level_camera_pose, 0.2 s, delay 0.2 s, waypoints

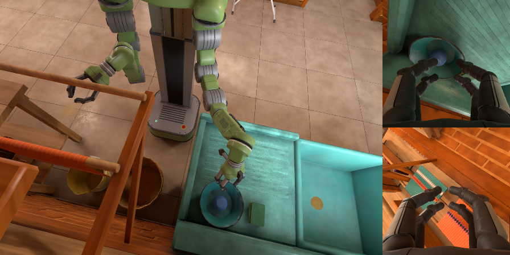R -414 613 387, -69 20 -70, 63 65 -43, 12, tips 18 -16 145, 18 12 144, -18 12 144, -18 -12 144. L 203 795 95, 2 92 -39, 90 15 41, 34, tips 18 26 146, 18 -24 146, -18 -24 146, -18 25 146. Camera 938, 5 91 40, 100 -6 0
R397653347431520430563565457012t500500500i500500500m500500500r500500500 L551699274502592461590515541034t500500500i500500500m500500500r500500500

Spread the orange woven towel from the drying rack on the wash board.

R418656329428510431562553442022t500496501i500506502m500506502r500493502 L558692290506585448571533562036t500500501i500498501m500498501r500502501
